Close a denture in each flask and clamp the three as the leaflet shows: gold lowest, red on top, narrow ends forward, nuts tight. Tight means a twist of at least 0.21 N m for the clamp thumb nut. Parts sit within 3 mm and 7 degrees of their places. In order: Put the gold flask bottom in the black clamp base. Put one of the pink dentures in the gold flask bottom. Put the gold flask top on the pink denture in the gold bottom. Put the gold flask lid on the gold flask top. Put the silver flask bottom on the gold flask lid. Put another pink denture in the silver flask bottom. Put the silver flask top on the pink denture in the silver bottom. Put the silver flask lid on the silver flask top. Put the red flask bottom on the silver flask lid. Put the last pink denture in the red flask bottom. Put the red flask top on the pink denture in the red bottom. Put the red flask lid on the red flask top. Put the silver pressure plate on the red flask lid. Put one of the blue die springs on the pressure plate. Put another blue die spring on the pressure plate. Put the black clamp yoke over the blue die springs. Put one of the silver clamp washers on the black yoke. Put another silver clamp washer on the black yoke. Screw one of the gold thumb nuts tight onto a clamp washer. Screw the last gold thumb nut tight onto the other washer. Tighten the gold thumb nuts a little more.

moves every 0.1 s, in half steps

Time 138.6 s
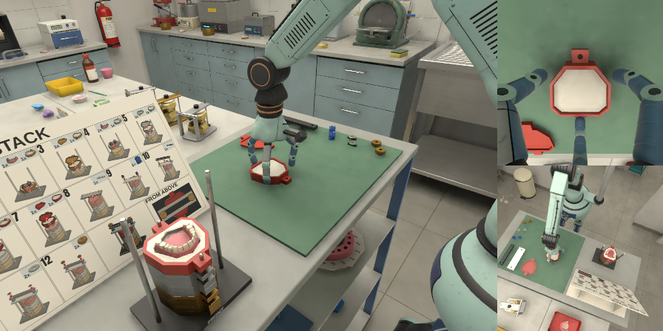C532 R507607424500600500405500468100t500442647i550529647m450529647e562488386

Rt500513500i490494500m510494500
Rm510494500
Ri490494500m510494500
Rt500503499i495497499m506497499
Rt500513498i483490497m518490497
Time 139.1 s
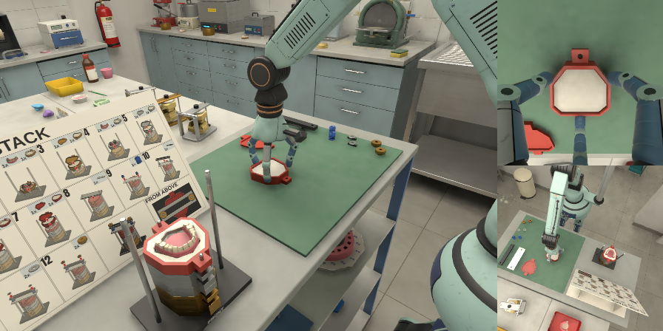C532 R507607424500600500405500468083t500451646i543524647m456525647e562488386

Rt500523495i471484492m529483492
Rt500526494i468482490m533481490
hold
R500498500
hold
Rm532480490
hold
hold
R500496500
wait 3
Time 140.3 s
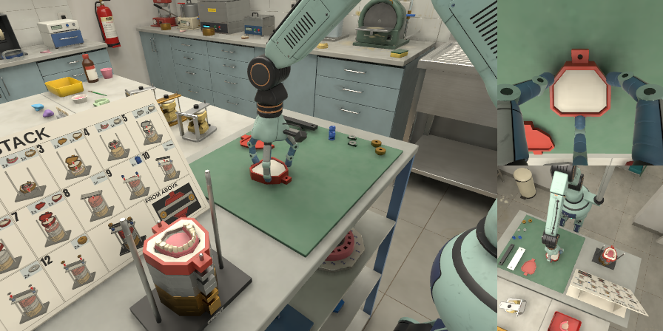C532 R507607424500600500405500468082t500452646i542524646m456525646e562488386

R500490500
R500480498
R499464496
R495448489
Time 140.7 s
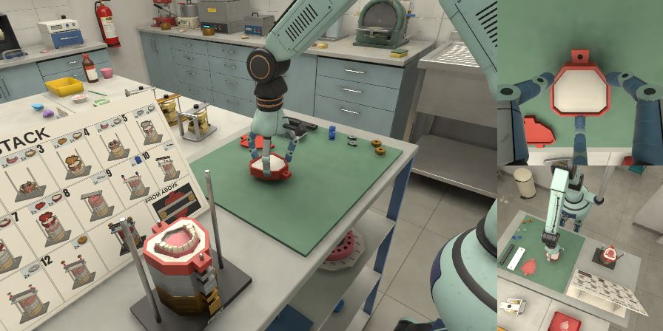C532 R507601423500600500405500468082t500452646i542524646m456525646e564487385

R487436472
R481432455i469484491
R477430443
R472428432
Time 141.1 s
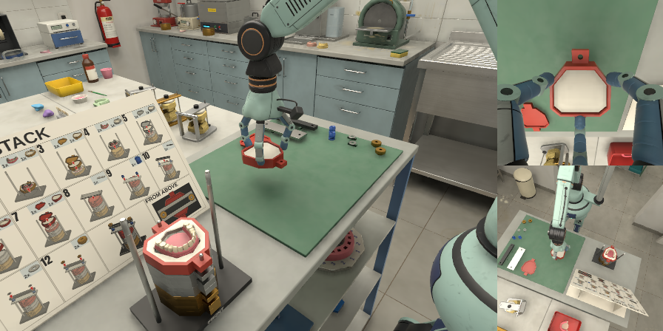C532 R502587413500600500405500468082t500452646i542524646m456525646e568481378

R471430428
R469430428
R468430430
R468432430
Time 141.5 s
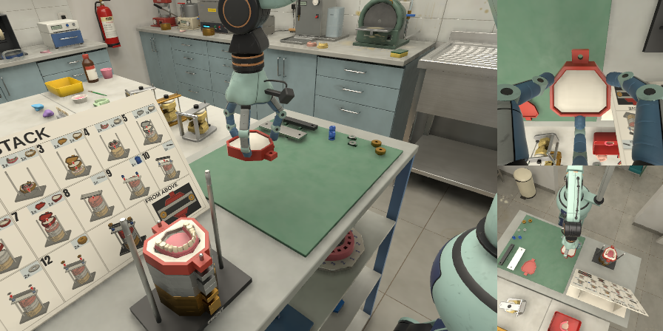C532 R495572397500600501405500468082t500452646i542524646m456525646e571477371

R469434428
R469436426
R469438428
R469436426
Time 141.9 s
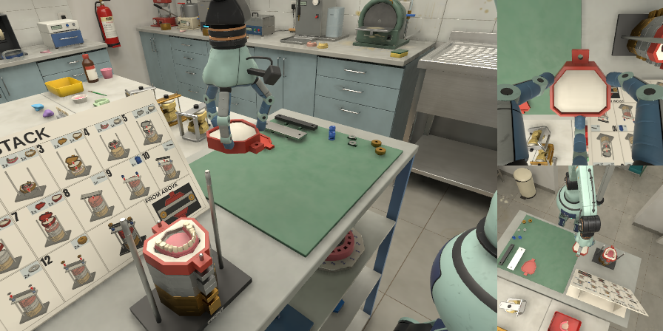C532 R489559383500600501405500468082t500452646i542524646m456525646e572476365

R469436426
R469438424
R466452417
R461468408
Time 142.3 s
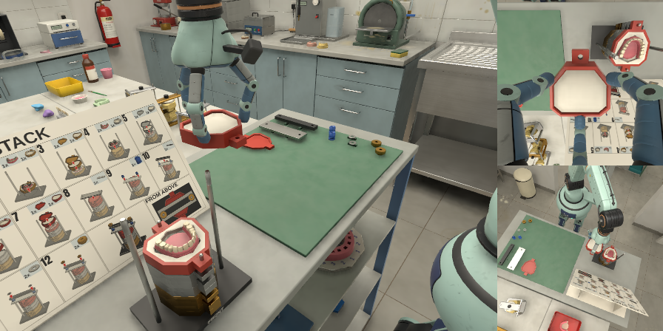C532 R481546363500600501405500468082t500452646i542524646m456525646e569477360

R458484404500502500500
R457494406
R459502406
R464514413
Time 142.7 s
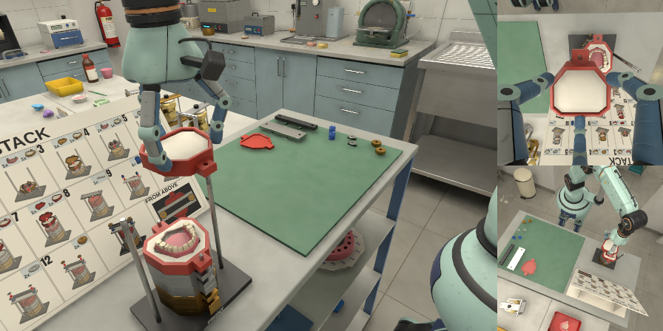C532 R472546343501600501405501469082t500452646i542524646m456525646e559482353

R472544432
R483574458498500502500
R492584481
R500576498
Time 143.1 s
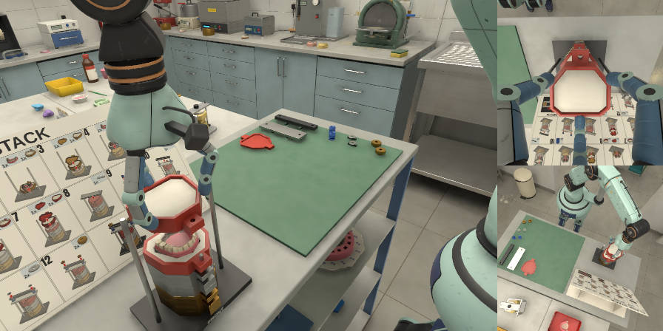C532 R469561334500600500405501469082t500452646i542524646m456525646e554486349

R502560502
R502542502
R500524500t500524495i468485491
R502512500
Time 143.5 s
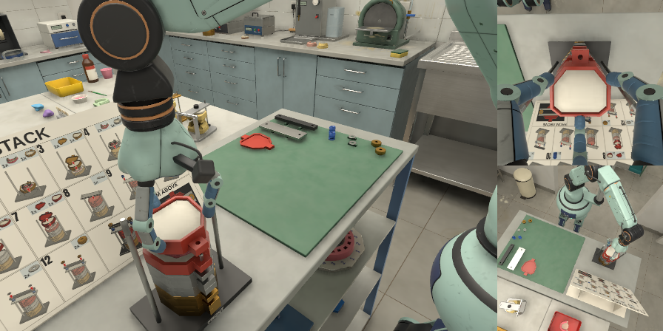C532 R469570335500600500405500469082t500452646i542524646m456525646e552487349

hold
hold
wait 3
R500500500
hold
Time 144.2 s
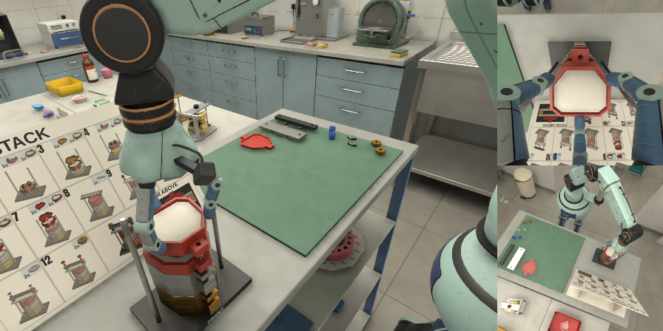C532 R469571335500600500405500469082t500452646i542524646m456525646e552487349

hold
R502498500
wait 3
R500502500500498500500
R500506500
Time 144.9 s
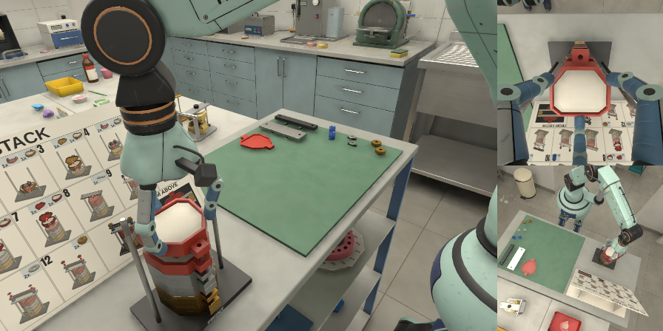C532 R469571335500600500405500468082t500452646i542524646m456525646e552487349

R502508500
R502508500
R500508502
R500508502
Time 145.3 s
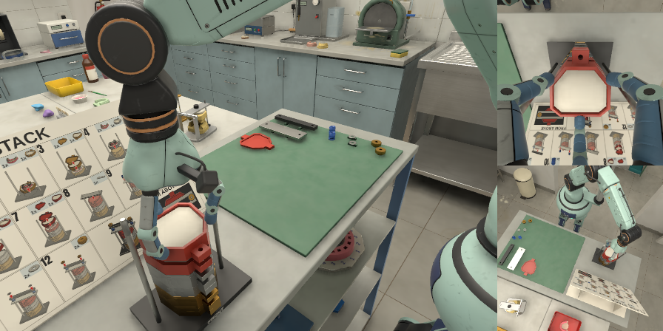C532 R469574335500600500405500468082t500452646i542524646m456525646e552487349

R500508500
R500508500
R500508500
hold
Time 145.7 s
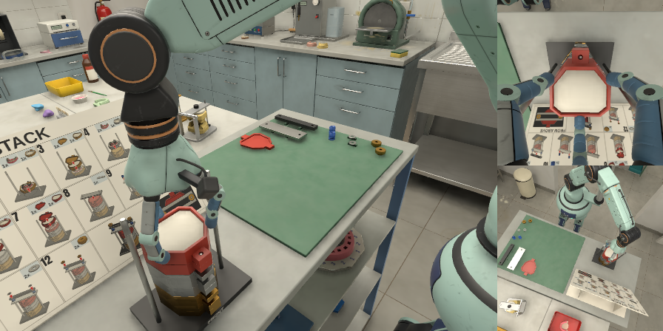C532 R469575335500600500405500468082t500452646i542524646m456525646e551488349

hold
R500502500t500517497i478489495m524486495
Rt500505500i493497500m507496500
R498500500t500499500i501501500m499501500
R498498500t500497500i503502500m497501500
R500490500t500494500i505503500m496502500
R500480500t500481500i516509500m485509500
R500462500t500474500i522513500m479513500
